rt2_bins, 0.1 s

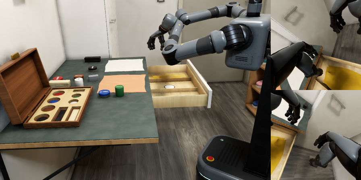R 650 -191 895, 0 0 -100, 96 29 0, 51, tips 16 13 123, 27 81 124, 6 81 124, -16 81 121. L 628 -27 892, 0 0 -100, -100 5 0, 52, tips 17 -12 123, 27 -81 125, 6 -81 125, -16 -81 121. Base. Camera -193 1332 1296, 55 -73 -41, -81 -59 -4

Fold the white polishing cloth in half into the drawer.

0 128 128 128 128 128 128 119 128 128 128 128 128 128 128 128 128 128 128 128 128 128 128 128 128 128 118 128 128 128 128 128 128 128 128 128 128 128 128 128 128 129
